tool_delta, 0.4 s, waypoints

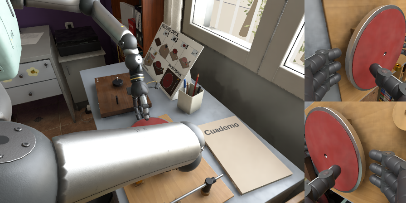R 27 539 389, -19 79 59, 24 62 -75, 45, tips 0 -32 145, 23 30 147, 0 31 147, -23 30 147. L -34 539 573, 19 79 -59, 25 -62 -75, 45, tips 0 32 145, 23 -30 147, 0 -30 147, -23 -30 147. Base. Camera 592, 0 63 78, 100 0 0

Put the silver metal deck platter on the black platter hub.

R502501511500500500501t500500500i500500500m500500500r500500500 L502499511500500500499t500500500i500500500m500500500r500500500 B500500500
